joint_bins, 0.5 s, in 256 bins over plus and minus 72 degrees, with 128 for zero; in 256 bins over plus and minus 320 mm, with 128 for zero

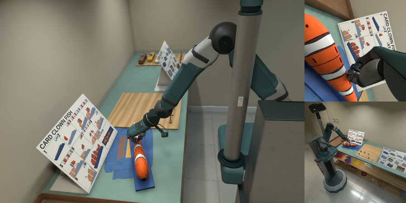R joints -85 31 117 -14 -35, 117 564 953, 36 20 -91, -37 93 5, 0, tips 15 40 124, 24 53 126, 6 53 125. Torso joints 673. Base. Camera -636 293 1637, 83 20 -52, 17 -98 -9

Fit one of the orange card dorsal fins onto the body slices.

128 128 128 128 128 18 128 121 130 129 133 129 128 132 129 128 128 128 128
